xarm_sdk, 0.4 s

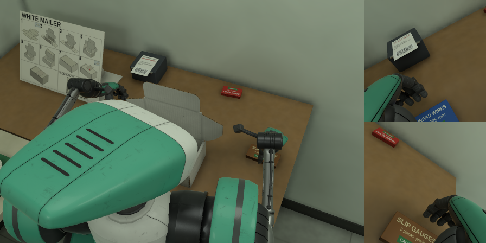R 479 -277 51, 2 8 -100, 96 -29 0, 76, tips 15 1 124, 21 92 125, 4 92 125, -13 93 122, -28 95 107. L 608 285 54, -4 -21 -98, -98 21 -1, 70, tips 15 -5 124, 21 -89 125, 4 -90 125, -12 -90 122, -28 -91 108. Base. Camera -295 -204 1094, 63 17 -76, 19 -98 -6
right.set_servo_cartesian([478.6, -277.3, 51.2, -179.9, -4.5, 72.9])
right.set_gripper_position(674)
right.move_thumb(14.9, 0.9, 123.9)
right.move_index(20.8, 92.0, 125.2)
right.move_middle(3.9, 91.9, 125.2)
right.move_ring(-12.5, 92.5, 121.6)
right.move_little(-27.5, 94.6, 107.2)
left.set_servo_cartesian([607.8, 284.7, 54.3, -179.5, -12.4, -102.1])
left.set_gripper_position(616)
left.move_thumb(15.2, -4.8, 124.2)
left.move_index(20.7, -89.1, 125.0)
left.move_middle(4.2, -89.6, 125.1)
left.move_ring(-12.5, -89.9, 121.8)
left.move_little(-27.5, -91.4, 108.4)
base.move(0.0, 0.0, 0.0)

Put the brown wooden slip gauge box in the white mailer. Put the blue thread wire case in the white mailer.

right.set_servo_cartesian([484.2, -274.4, 35.9, -180.3, -4.9, 73.0])
right.set_gripper_position(573)
right.move_thumb(14.8, 11.9, 124.9)
right.move_index(20.8, 87.0, 126.2)
right.move_middle(3.9, 89.9, 125.2)
right.move_ring(-12.5, 88.5, 121.6)
right.move_little(-27.5, 90.6, 109.2)
left.set_servo_cartesian([610.9, 283.7, 38.9, -178.8, -12.5, -100.2])
left.set_gripper_position(541)
left.move_thumb(15.2, -12.8, 124.2)
left.move_index(20.7, -84.1, 125.0)
left.move_middle(4.2, -87.6, 125.1)
left.move_ring(-12.5, -85.9, 121.8)
left.move_little(-27.5, -87.4, 109.4)
